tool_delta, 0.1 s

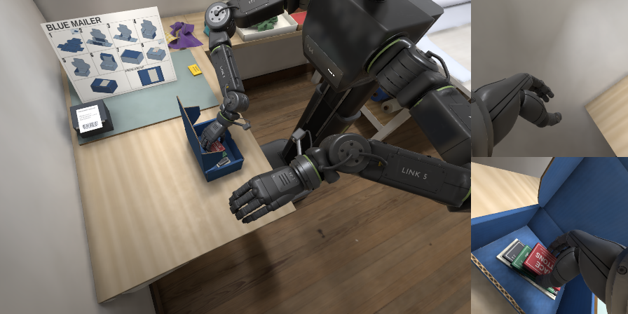R -11 756 464, 0 100 0, -79 0 -61, 47, tips 12 8 104, 18 67 105, 3 68 105, -11 67 102, -23 64 92. L 55 424 135, -46 86 -21, 78 51 36, 31, tips 13 -18 104, 18 -62 105, 3 -61 105, -11 -62 102, -23 -63 92. Base. Camera 1597, 8 87 48, 100 -9 0

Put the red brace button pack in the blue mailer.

R500500513499500500485t501519498i500488498m500498500r500497500l500500500 L500500500500500500501t500500500i500500500m500499500r500500500l500500500 B500500500
